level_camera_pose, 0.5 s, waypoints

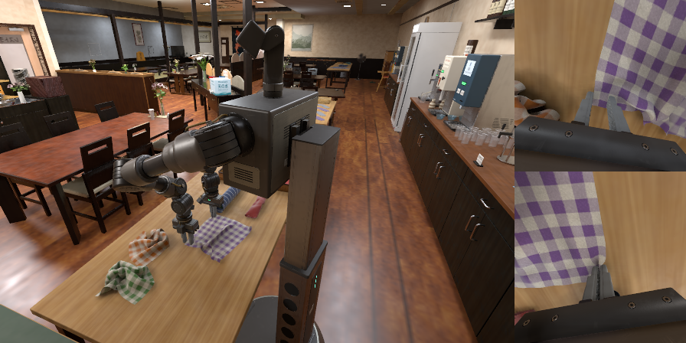R -230 828 1125, 0 100 0, -93 0 37, 2. L -318 828 919, 0 100 0, 93 0 -37, 26. Base. Camera 841, 0 45 89, 100 0 0
R443707531500600500407500537002 L421707480500600500593500463026 B500500500

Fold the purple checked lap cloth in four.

R442707531500600500407500537000 L422707479500600500593500464012
